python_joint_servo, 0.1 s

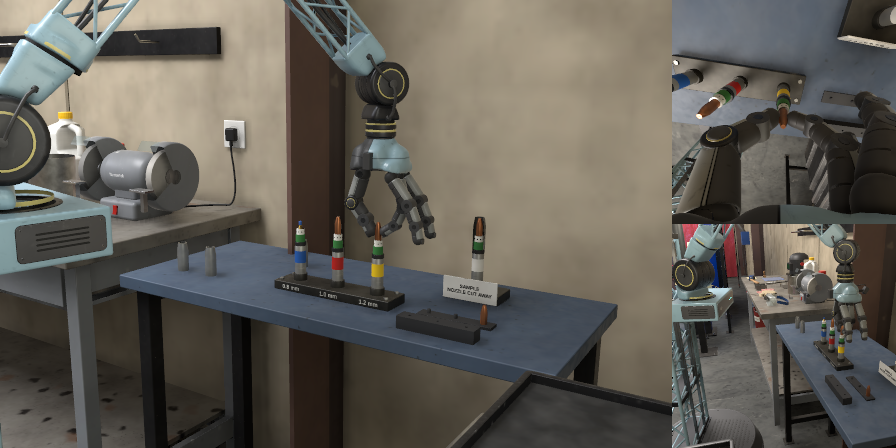R joints 19 34 -2 103 2 43 49, 673 -236 157, 0 0 -100, 31 -95 0, 6, tips 0 -17 175, 30 95 176, 0 13 174, -30 94 176. Torso joints 560. Camera -339 -1160 449, 68 70 -20, 72 -69 0
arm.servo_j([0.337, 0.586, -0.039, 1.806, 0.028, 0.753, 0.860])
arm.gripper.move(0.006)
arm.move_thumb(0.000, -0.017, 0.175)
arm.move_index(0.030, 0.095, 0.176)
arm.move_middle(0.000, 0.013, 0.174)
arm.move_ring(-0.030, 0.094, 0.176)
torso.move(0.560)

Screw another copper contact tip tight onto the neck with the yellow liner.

arm.servo_j([0.287, 0.590, -0.108, 1.804, 0.086, 0.756, 1.073])
arm.gripper.move(0.000)
arm.move_thumb(0.000, 0.005, 0.165)
arm.move_middle(0.000, -0.013, 0.161)
